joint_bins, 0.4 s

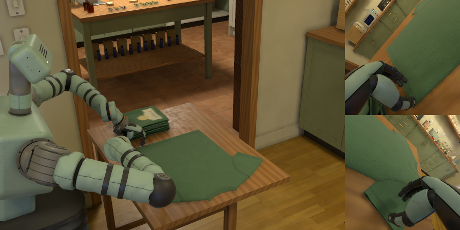R joints 71 49 -73 133 93 -142 173, 420 -134 31, -1 -1 -100, 90 -44 0, 37, tips 13 14 105, 18 65 105, 3 64 105. L joints 75 64 -77 124 63 -87 112, 495 160 31, 0 0 -100, -100 2 0, 32, tips 13 -17 104, 18 -62 106, 4 -62 105. Torso joints 187. Base. Camera -23 -1206 903, 40 79 -45, 88 -47 -5

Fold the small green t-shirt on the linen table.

128 126 126 126 125 130 127 118 128 128 128 128 128 128 128 128 128 127 128 128 127 126 129 128 104 128 128 128 128 128 128 128 128 128 128 128 128 128
